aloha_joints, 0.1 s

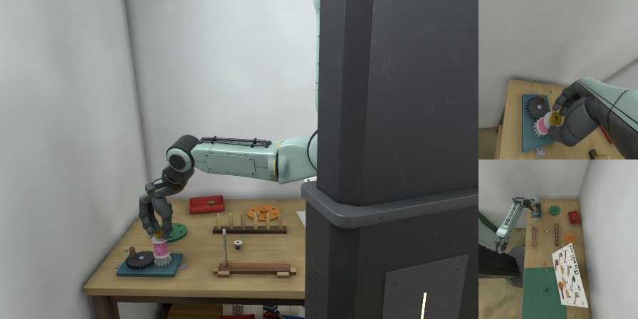R joints -52 -7 98 -14 -56 24, 377 336 874, 0 -1 -100, 85 53 0, 33, tips 19 30 148, 31 83 150, 8 83 149, -13 48 80. Torso joints 835. Base. Camera -502 328 1321, 93 -24 -29, -26 -96 -5
[-0.901, -0.129, 1.703, -0.252, -0.973, 0.416, 0.29, 0.019, 0.030, 0.148, 0.031, 0.083, 0.150, 0.008, 0.083, 0.149, -0.013, 0.048, 0.080, 0.835, 0.000, 0.000, 0.000]

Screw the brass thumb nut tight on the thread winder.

[-0.822, -0.130, 1.703, -0.053, -0.936, 0.087, 0.29, 0.019, 0.030, 0.148, 0.031, 0.083, 0.150, 0.008, 0.083, 0.149, -0.013, 0.048, 0.079, 0.835, 0.000, 0.000, 0.000]
